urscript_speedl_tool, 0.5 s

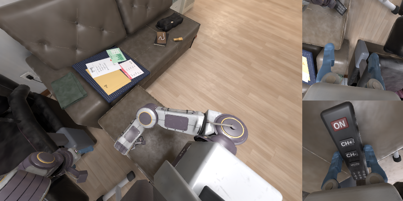R -131 769 -23, 0 100 0, 33 0 -94, 45. L -285 468 -68, 0 100 0, -68 0 -74, 72. Base. Camera 794, 0 93 36, 100 0 0

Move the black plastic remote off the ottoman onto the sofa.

speedl(in_tool([0.079, -0.059, -0.122, 0.00, 0.00, 0.11]), a=5) # right
rq_move(130) # right
speedl(in_tool([0.000, 0.000, 0.000, 0.00, 0.00, 0.00]), a=5) # left
rq_move(0) # left
set_base([0.000, 0.000, 0.000])
